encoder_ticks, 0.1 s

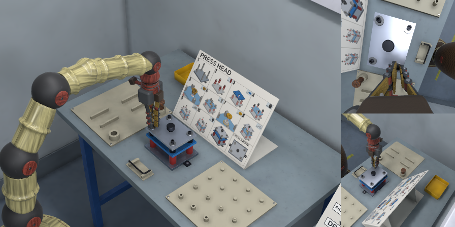R joints 5 10 21 80 0 69 80, 622 -50 125, 0 0 -100, -100 -9 0, 9. Torso joints 49. Base. Camera -514 -1050 1470, 59 47 -65, 62 -79 -1
2103,2158,2285,2962,2046,2832,2960,9,49,0,0,2048

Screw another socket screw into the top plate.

2103,2156,2286,2963,2046,2833,2961,25,49,0,0,2048
